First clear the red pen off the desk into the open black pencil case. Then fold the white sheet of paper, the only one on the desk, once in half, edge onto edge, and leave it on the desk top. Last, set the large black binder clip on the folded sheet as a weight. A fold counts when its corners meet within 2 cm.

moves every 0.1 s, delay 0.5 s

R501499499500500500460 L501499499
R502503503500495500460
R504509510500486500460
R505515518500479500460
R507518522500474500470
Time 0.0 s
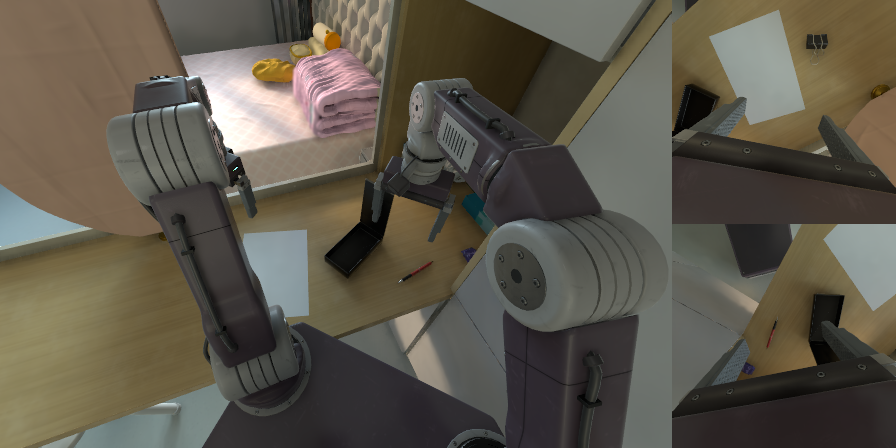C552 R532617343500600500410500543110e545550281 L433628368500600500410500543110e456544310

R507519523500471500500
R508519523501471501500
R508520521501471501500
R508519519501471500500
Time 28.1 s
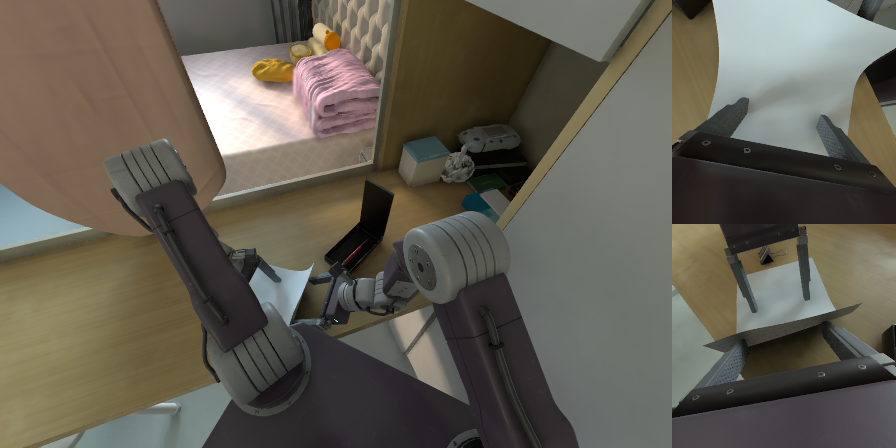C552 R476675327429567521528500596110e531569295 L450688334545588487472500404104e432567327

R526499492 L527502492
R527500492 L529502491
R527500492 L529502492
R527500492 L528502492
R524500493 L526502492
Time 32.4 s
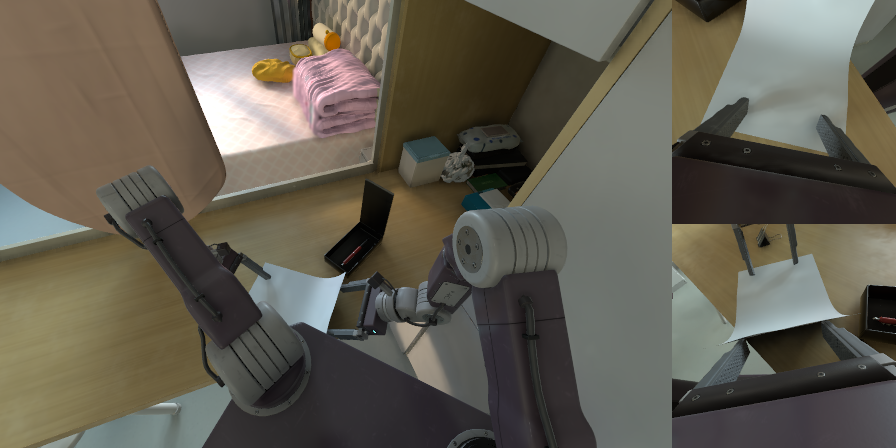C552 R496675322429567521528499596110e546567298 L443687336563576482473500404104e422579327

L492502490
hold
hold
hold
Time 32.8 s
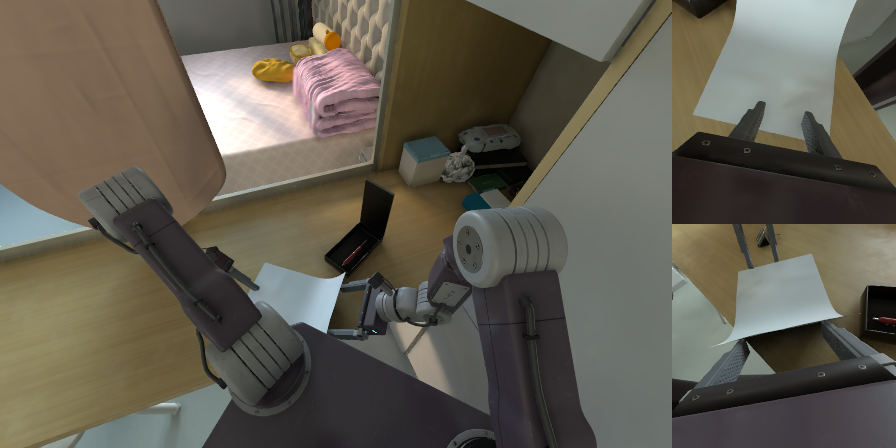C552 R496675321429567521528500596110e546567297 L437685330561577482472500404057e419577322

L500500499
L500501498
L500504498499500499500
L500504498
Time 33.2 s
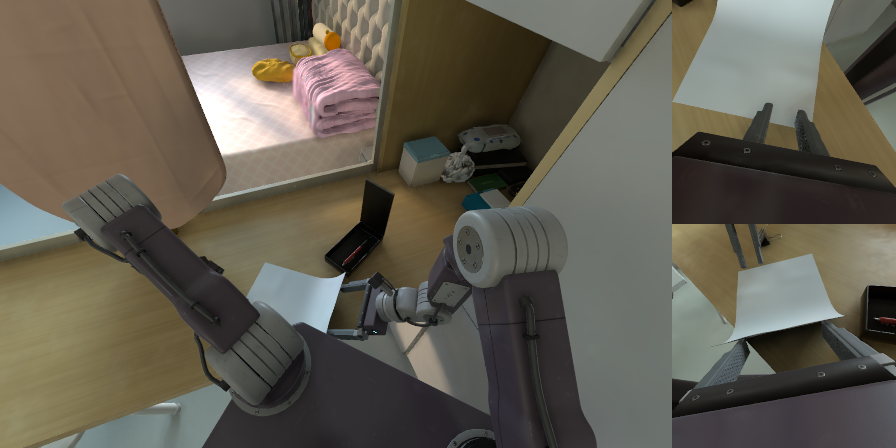C552 R496675321429567521528499596110e546567297 L433686325561577482471500404036e417577319

L500503498
hold
hold
hold
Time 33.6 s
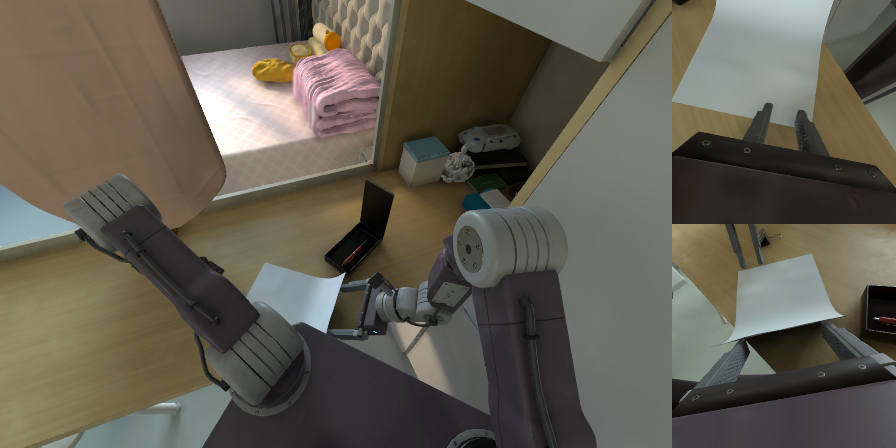C552 R496675321429567521528499596110e546567298 L433686325561577481470500404036e416578319

hold
hold
L500501500
hold
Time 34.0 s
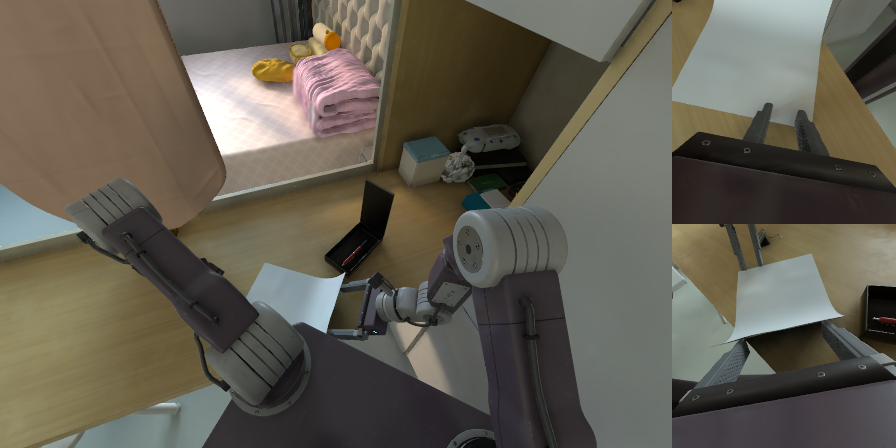C552 R496675321429567521528500596110e546567297 L433687325561577481470500404036e416579319

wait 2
R503500509 L500502499
R506501518500501500500
R508501524
R508500525500500500500 L501502500
R505499523500497500500
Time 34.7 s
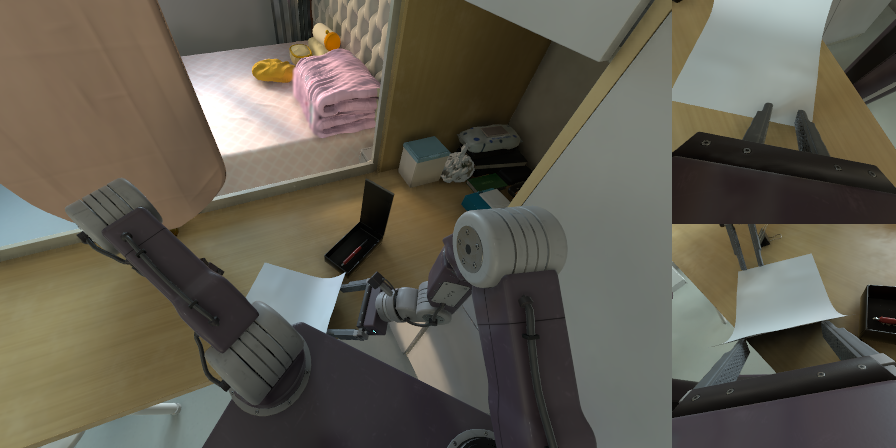C552 R496675322429567521528499596110e546567298 L432687325562576481470500405036e415580319

R502499520501494500500
R498498513502490500500
R495498506502488500500
R496498502502491499500
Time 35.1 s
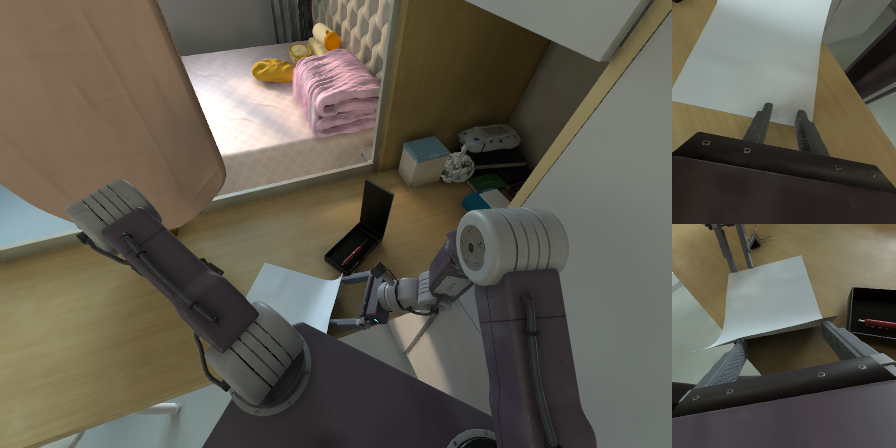C552 R498676329429567521528500596110e548568299 L432687325562576481470500404036e415580319

hold
hold
hold
L500501500
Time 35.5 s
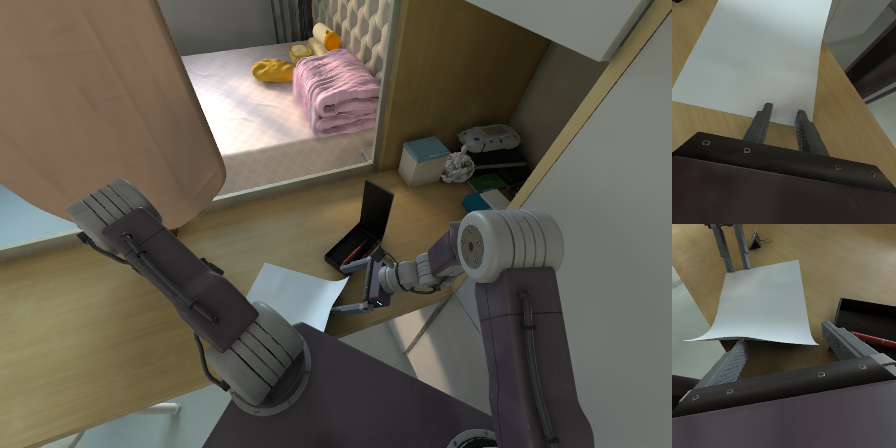C552 R498675336427567513516498599110e549572301 L432687325562576481470500404036e415580319

hold
L501502499
hold
hold
R490497500497500501500
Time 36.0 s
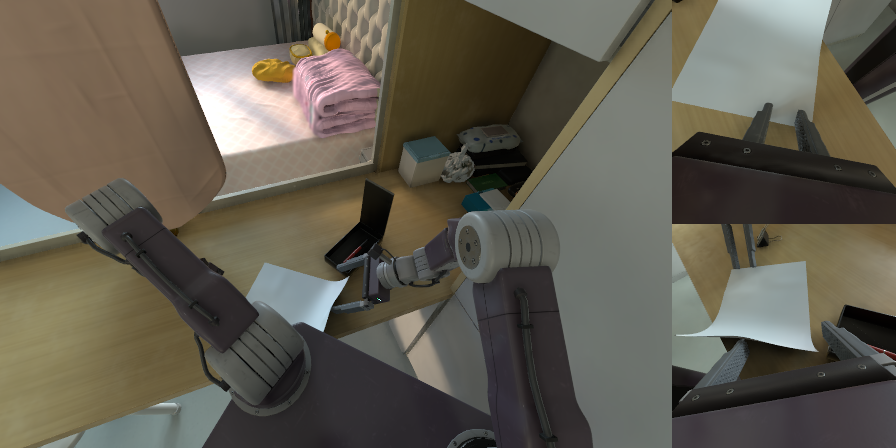C552 R498675336427567511512497599110e549572301 L432687325562576481470500405036e415580319

R479494502495499502500
R472492502495498501500
R470492503496498501500
R469493504496499501500
R470495506495499501500
R473497507495500502500
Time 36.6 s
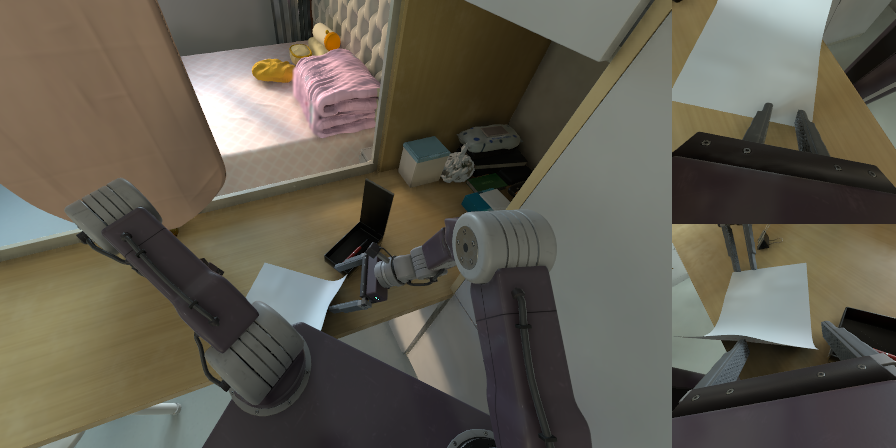C552 R495674337426567509512500599110e548572301 L432687325561577481470500404036e415579319

R478498506496500502500
R488498503498500501500
hold
hold
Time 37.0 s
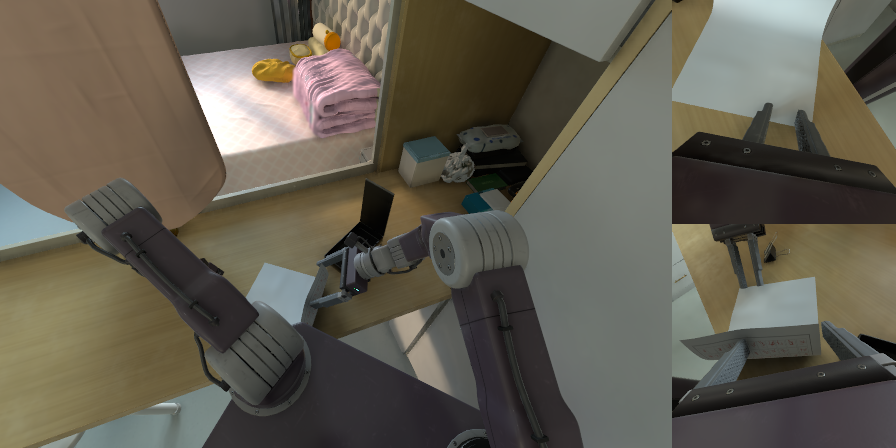C552 R482672338425566503510507599110e541574301 L433687325562576481470500404036e415579319

hold
hold
R495498502502504505500
R490497503504507511500
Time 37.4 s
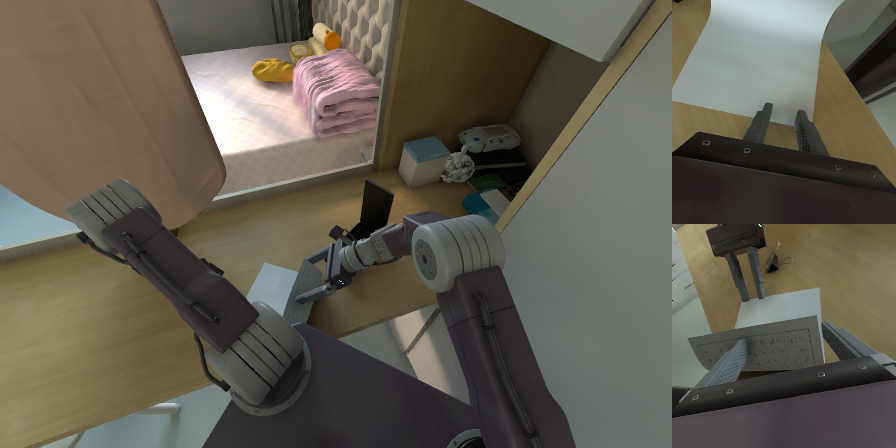C552 R474671340424566499509512599110e536577302 L433687325562576481470500404036e416579319

R489499504506508513500
R491500504506508514500
R493502503506508515500
R493504503506508515500
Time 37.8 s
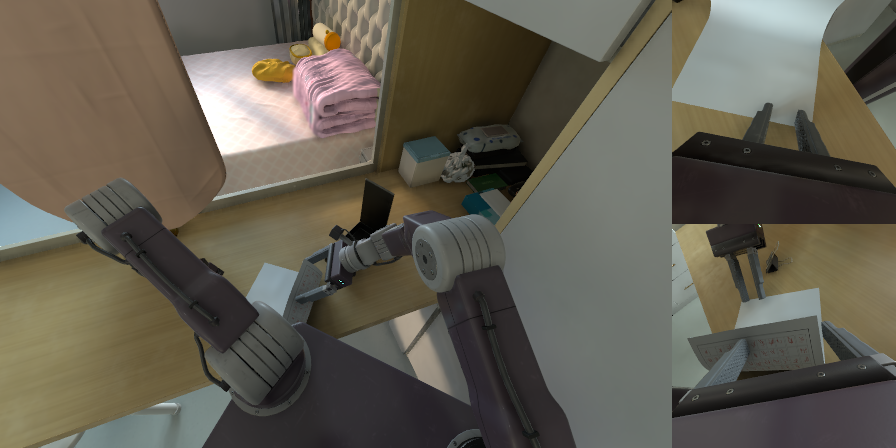C552 R474671341423563501511511599110e536577302 L433687325562576481470500404036e415579319

R491506504506507515500
R489507504506506514500
R485508505506505513500
R481508506505504510500
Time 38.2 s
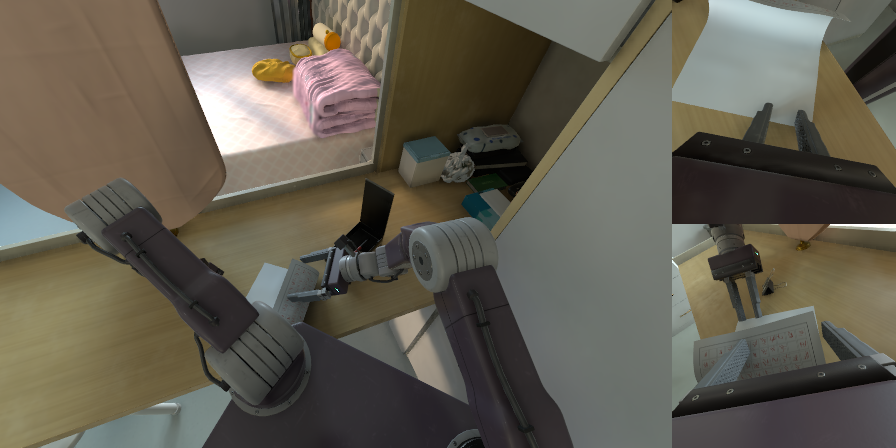C552 R470671342414549513519507598110e536580303 L433687325562576481470500404036e416579319

R478507506503502507500
R480506506
R487503503
hold
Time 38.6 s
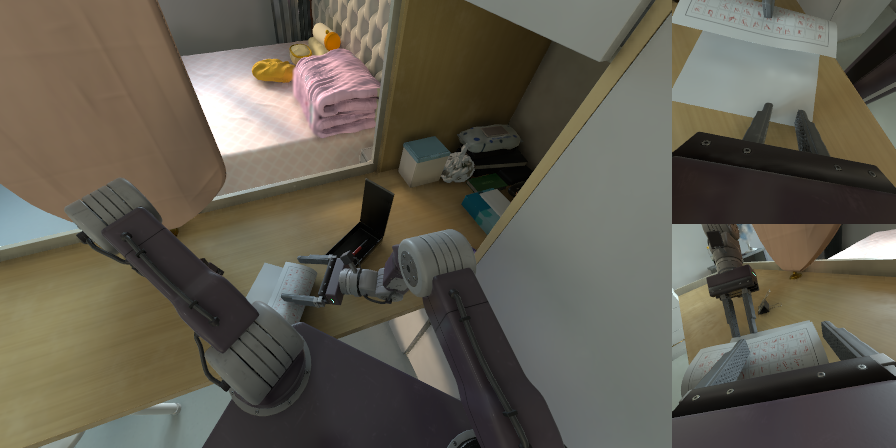C552 R466674344408529525527503596110e535592307 L433687325561576481470500404036e415579319

hold
hold
hold
hold
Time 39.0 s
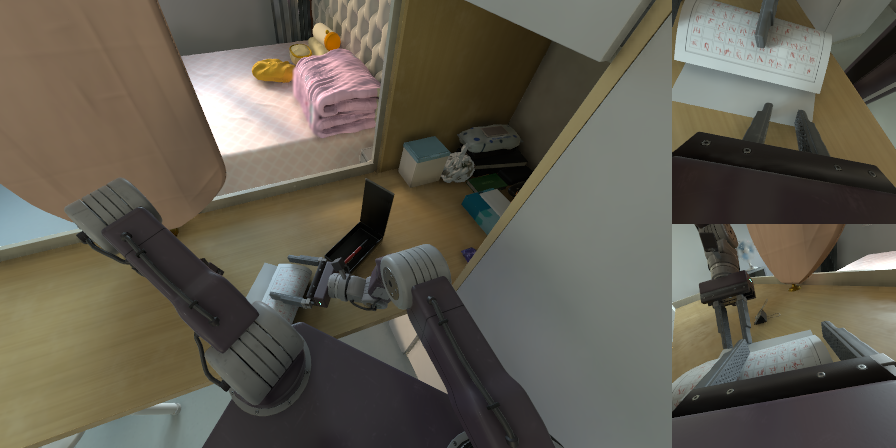C552 R457677347406521528529502596110e529603307 L433687325562576481470500404036e416579319

hold
hold
hold
R494502502501500501500
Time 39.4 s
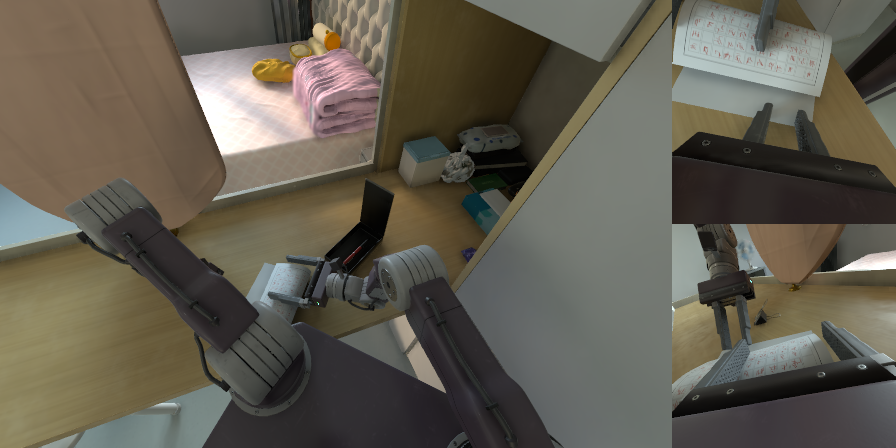C552 R457677347406521528529502596110e528603307 L433687325562576481470500404036e416579319

R487504504
R484505505 L500501500
R485504504501500501500
R487503504 L501502499
R489503503
R493502502
hold
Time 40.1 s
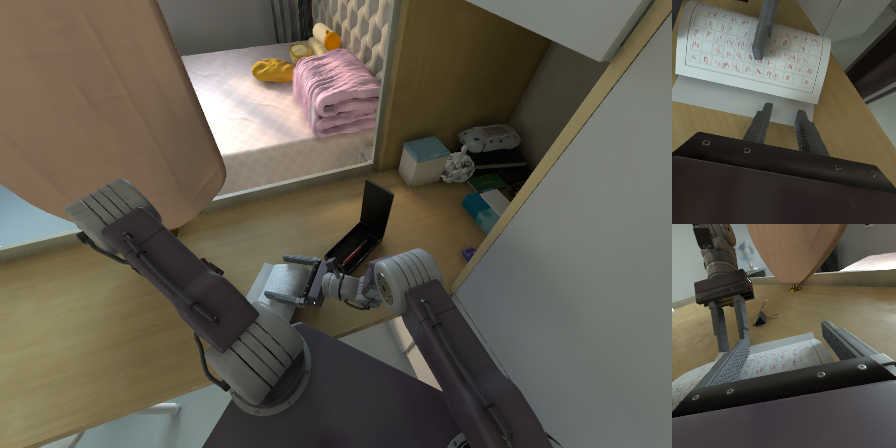C552 R453678348406520528529502596110e527605306 L433687325562576481470500404036e416579319

hold
hold
R499503500499500495500
R498508501498500490500
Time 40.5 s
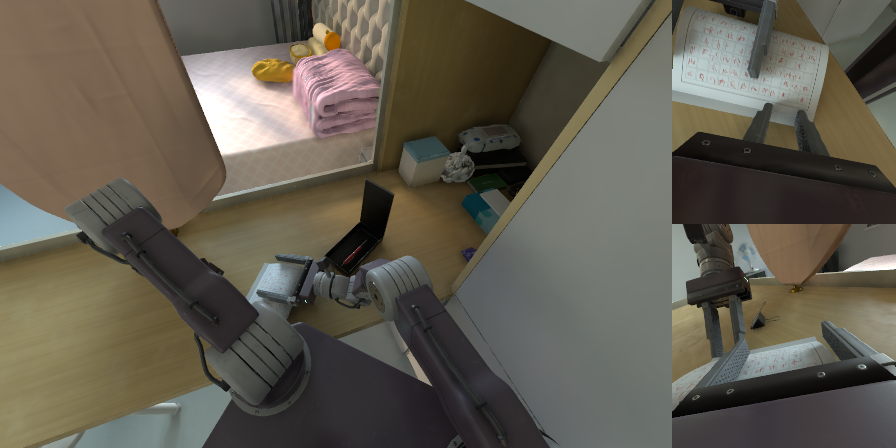C552 R448680350406519528529501596110e524609305 L433687325562576481470500404036e416579319

R498509501497500488500
R498509500497500487500
R498508500498500488500
R499506501498500489500
R500504500499500493500
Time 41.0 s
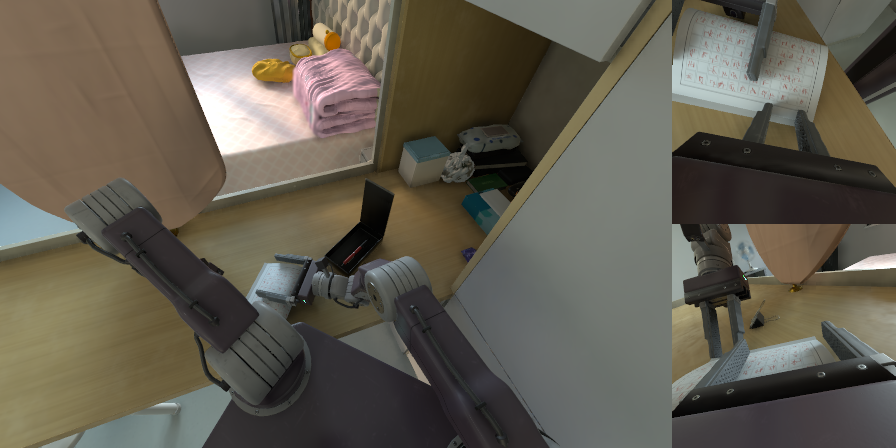C552 R447680350406521528529501596110e523609305 L433687325562576481470500404036e416579319

hold
hold
hold
hold
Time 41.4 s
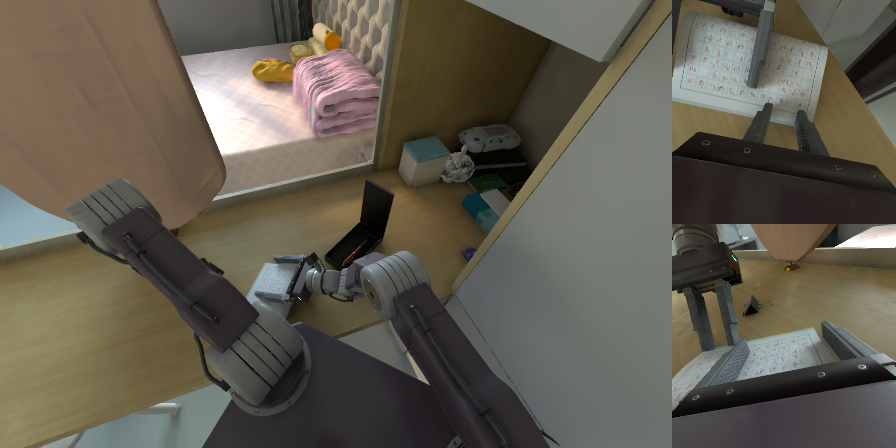C552 R446684350411538527529500596110e521603303 L433687325562576481470500404036e416579319

hold
hold
R500500500
R500501500
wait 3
R501501499 L500500500
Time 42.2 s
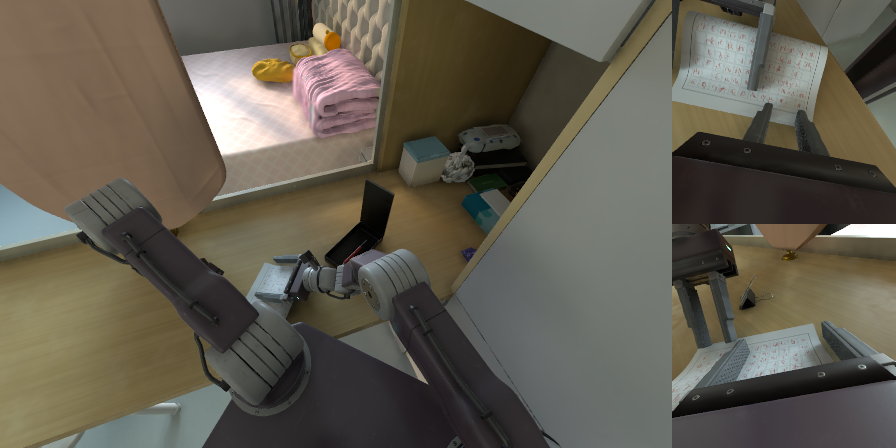C552 R446685350414543527529499596110e520601303 L433687325562576481470500404036e416579319

L499498500
L498494500
L498490500
L499492500
hold
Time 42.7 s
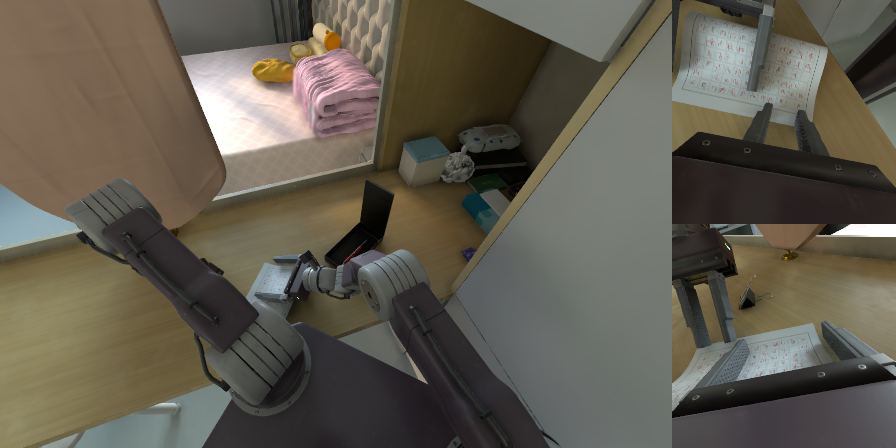C552 R446686351414543527529499596110e520602303 L433687325562576481470500404036e416579319

hold
hold
L502499506501499500540
L505498514501499501540
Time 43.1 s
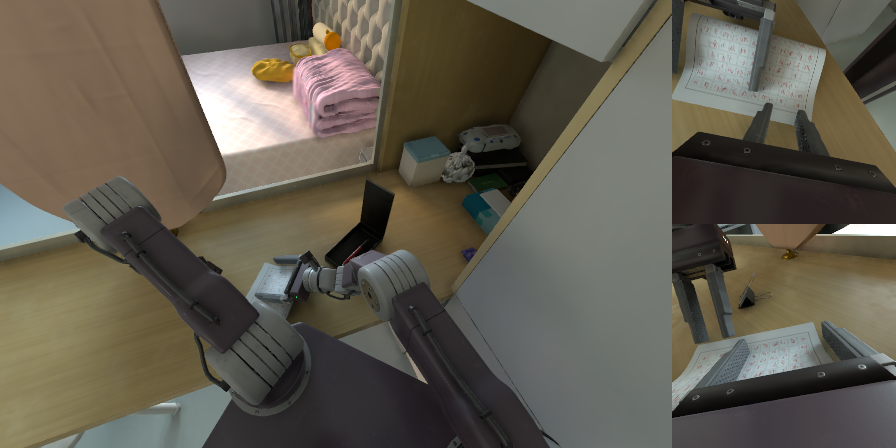C552 R446686350414544527529499596110e520602303 L432685325561577481470500404036e416578318

L508497522501499502540
L511498526501500502540
L511500524501500503528
L511502517501500503500
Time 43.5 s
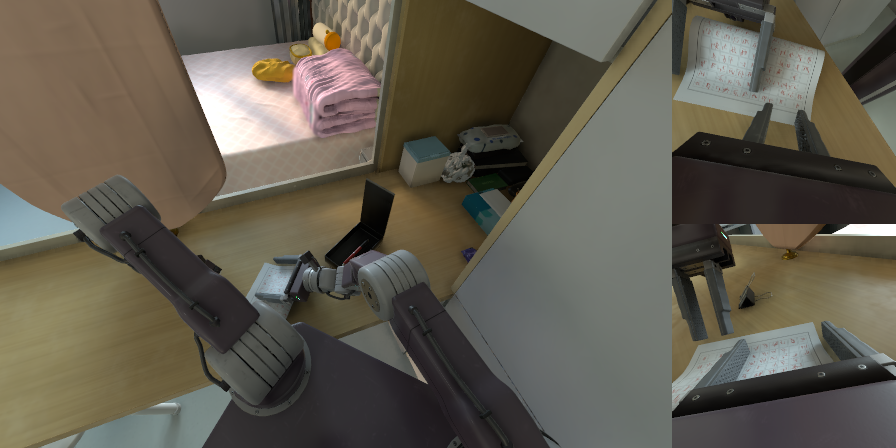C552 R446686350414544527529499596110e520602303 L432685325561577481471500404036e416578318

L510504509502499503500
L509506502
L505504499
hold
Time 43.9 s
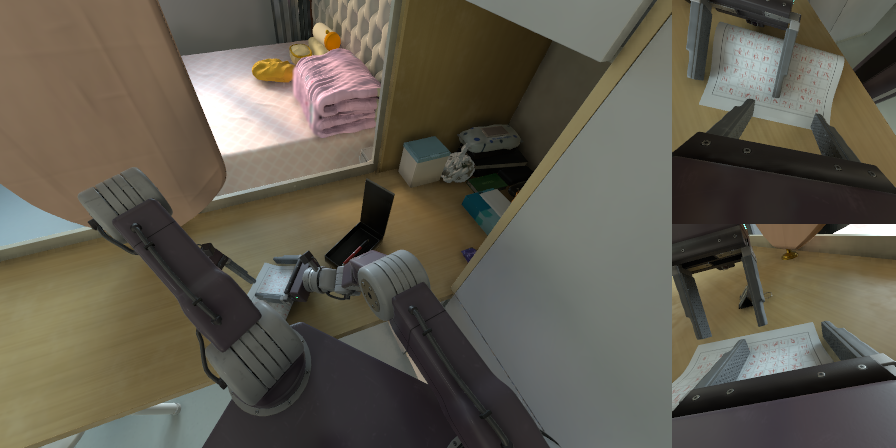C552 R446686350414544527529499596110e520602303 L435684334559578482471500404100e420577322

hold
hold
L501500499
L501501499
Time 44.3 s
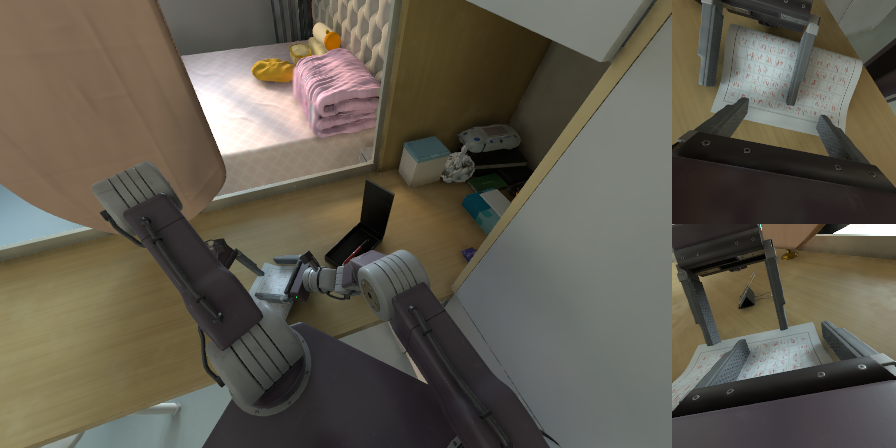C552 R446686350414543527529499596110e520602303 L439686338557581483472500404104e423577325

L501502499
hold
L500501499
hold
hold
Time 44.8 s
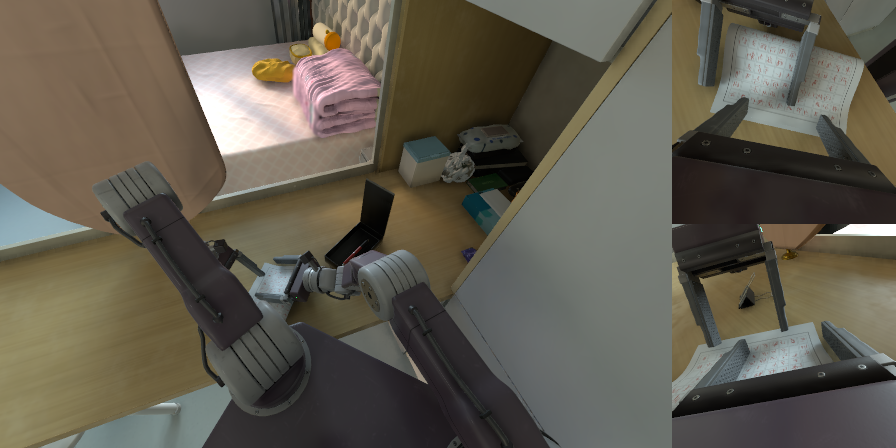C552 R446686350414543527529499596110e520602303 L439687338557581484472500404104e423577325

hold
R502490497498500496500 L501500500
R505481495496500492500 L501501500
R507478491495500489500
R509482487495500486500 L500502499
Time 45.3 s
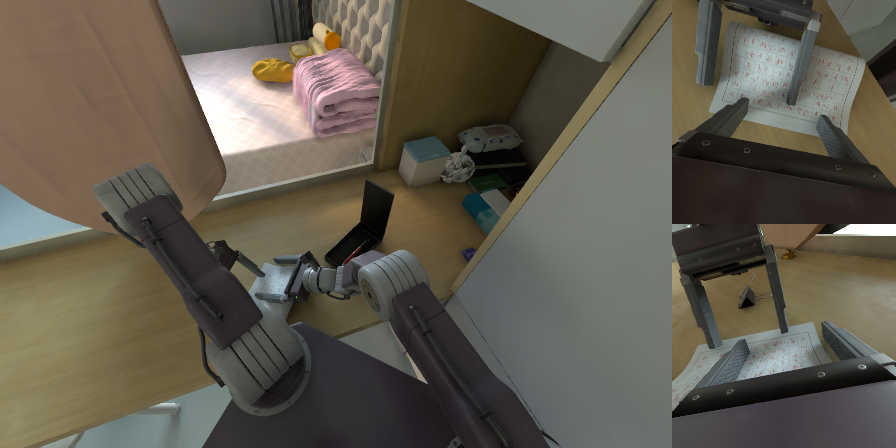C552 R446686350414543527529499596110e520602303 L439687338557580483472500404104e423578326

R510485484495499485500
R511487482496499485500
R512491482496499485500
R512494481495500484500
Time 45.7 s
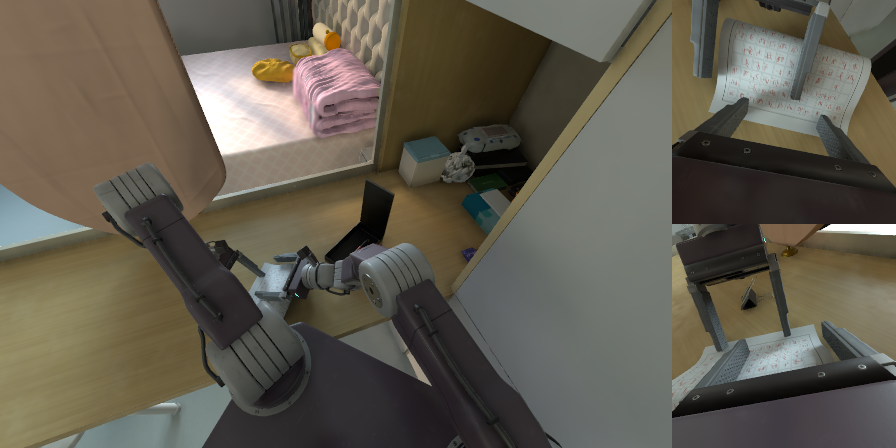C552 R447681349417550525529500596110e520596302 L439687338557580483472500404104e423578326

R513496482495500484500
R513497482495500485500
R513499483495500485500
R513502484495499484500
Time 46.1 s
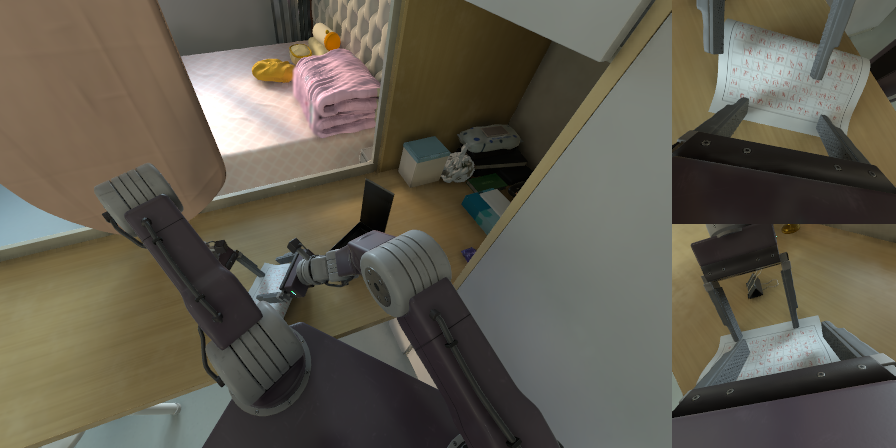C552 R451676343429567521529500596110e519580296 L438687338557580483472500404104e422578326

R512507488496499484500
R512511491496500485500
R511515494496501486500
R510517495496500487500
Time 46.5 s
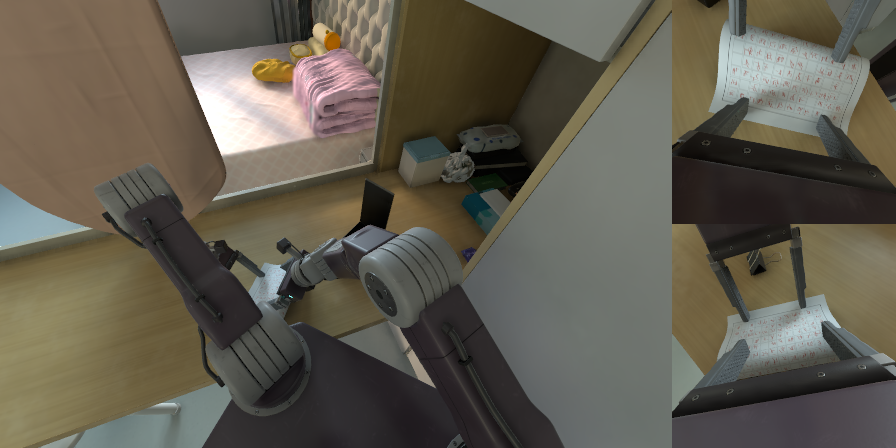C552 R456674336445582516529501596110e518572291 L438687338557580483472500404104e422578326

R508518497497500488500
R506517498497500489500
R506516498497500490500
R506514498498500492500
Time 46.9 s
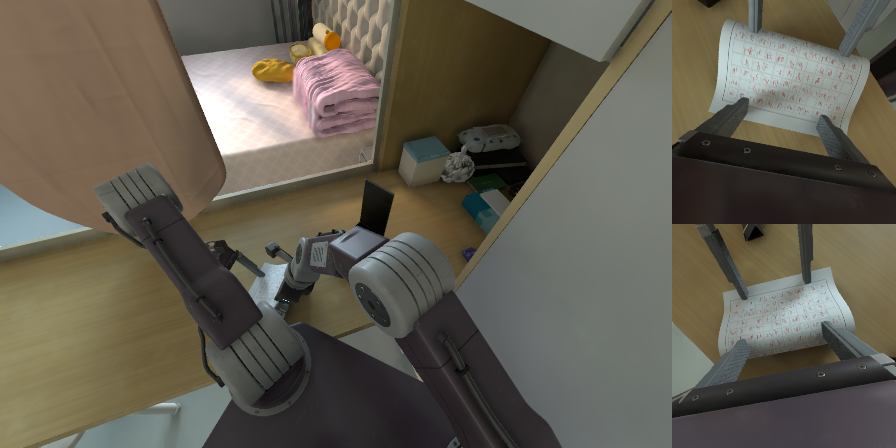C552 R461678332463592511529501596110e515571288 L438687338557580483472500404104e423578326

R503508499499500495500
R501502499
hold
hold
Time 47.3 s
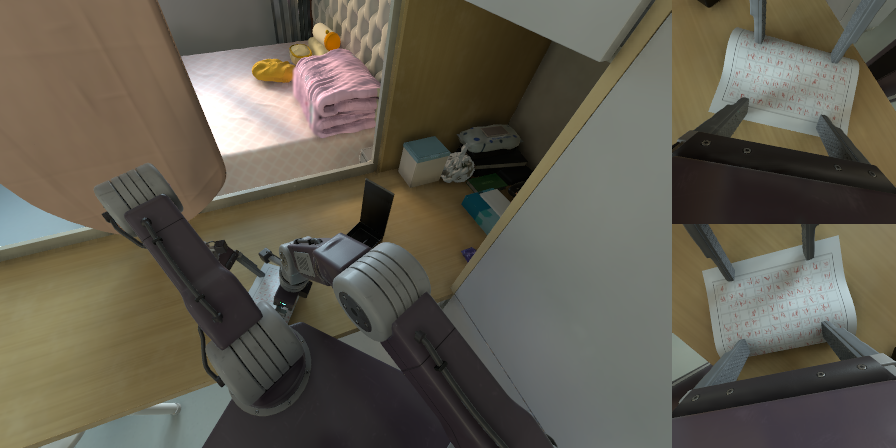C552 R464685331479598506529501596110e511577289 L438687338557580483472500404104e423578326

hold
R501501500
R501502500
R500503499
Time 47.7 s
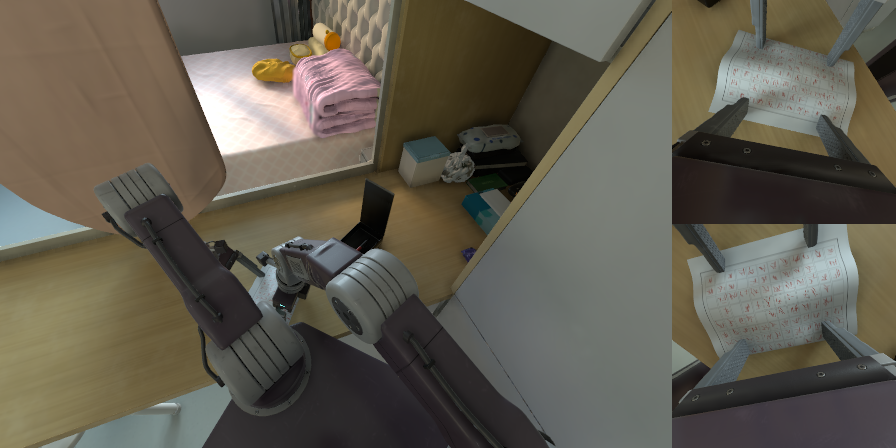C552 R465688330485599504529500596110e509582289 L438687338557580483472500404104e423578326

R500504499
hold
hold
hold
hold
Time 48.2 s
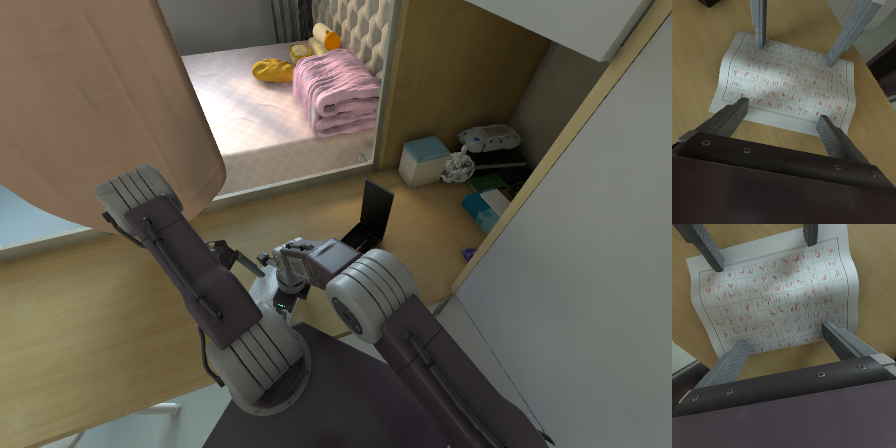C552 R465689330485599504529500596110e508582289 L438687338557580483472500404104e423578326

hold
L499490500
L497477501
R501501499 L494463502
R501497499 L492458501500502501500
R501494499 L488467501503508502500
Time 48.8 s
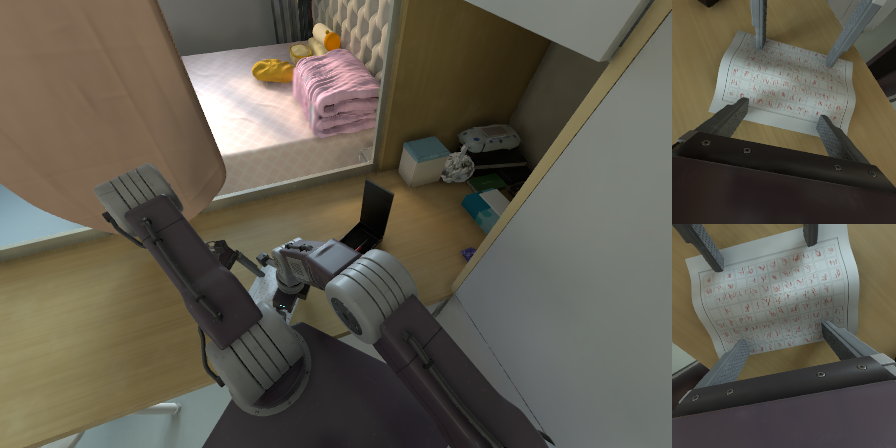C552 R465689331485599505529500596110e508583290 L438687338557580483472500404104e422578326

R502491499 L485480500506515503500
R504487498 L484490500509522505500
R506482498 L484495500510525506500
R510477497 L483497500511526507500
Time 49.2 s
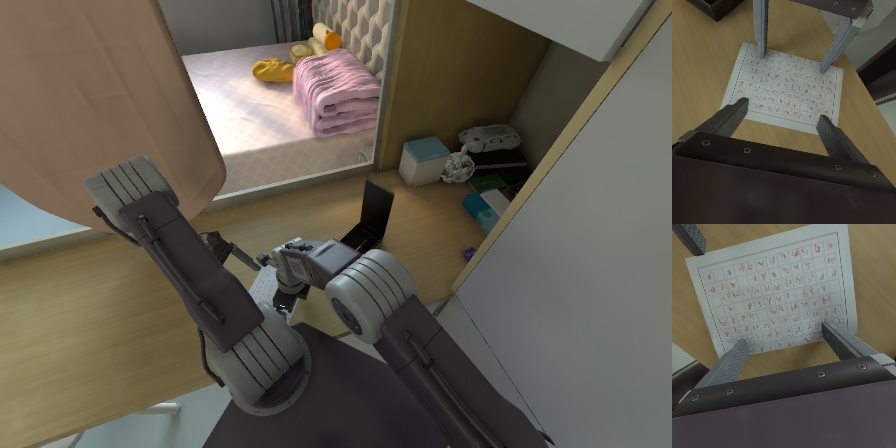C552 R465688330486599504529500596110e509582289 L436677339557581484472501404104e425572323

R515474496 L482498501511527507500
R520476494501500502500 L481498501511527507500
R525480494501500505500 L480498502511526507500
R528484493501500506500 L480498502511526507500
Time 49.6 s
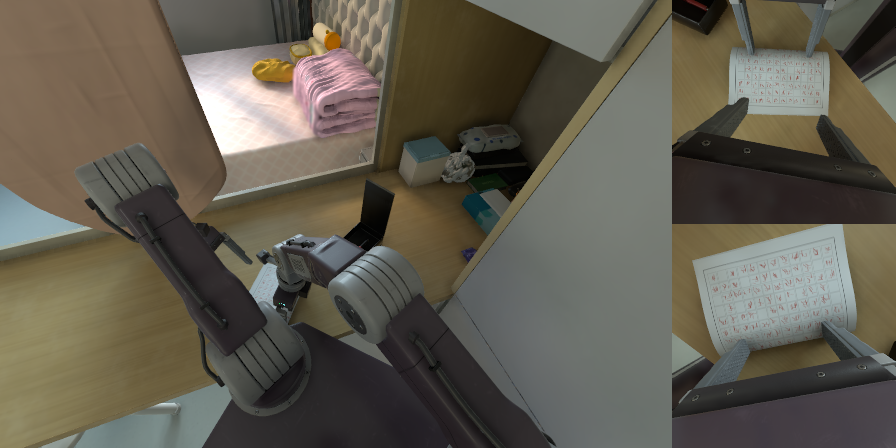C552 R466684330485599504529500596110e510579289 L430669339547586480450507414104e428565321

R529485493502500506500 L480498503511526508500
R529486493502500505500 L480498503511526508500
R529486493501500505500 L481498503511526507500
R529487493502500504500 L482499502511527507500
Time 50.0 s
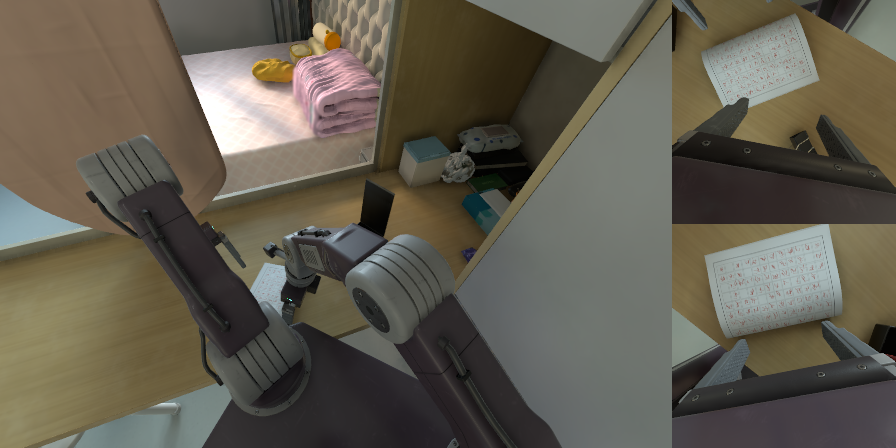C552 R474674328481598506529500596110e517566285 L421669340529594480418513445104e433560319

R529487494504501502500 L484500503511526507500
R527488494504501501500 L484502503510523507500
R524490494503501501500 L485505503508520506500
R518493496 L488513502505512504500
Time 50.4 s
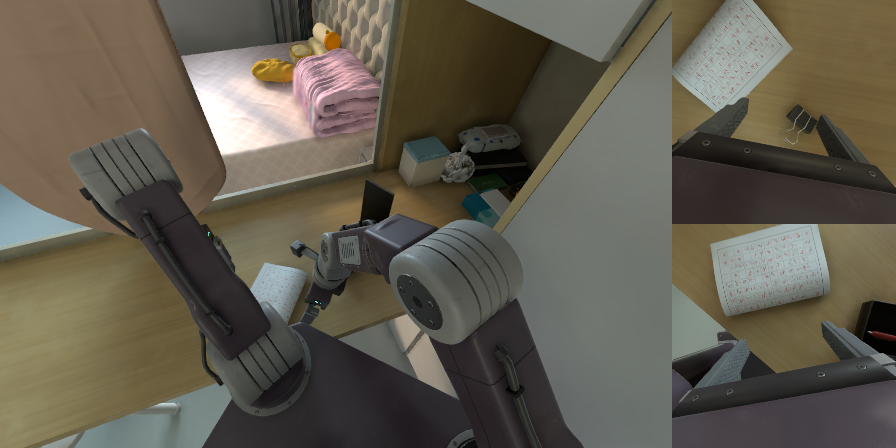C552 R486668326473596508529500596110e527556282 L412668341513598487402510482104e435556316

R512495498501501500500 L494519501
R506498499 L498514500
hold
R502500499 L501499499
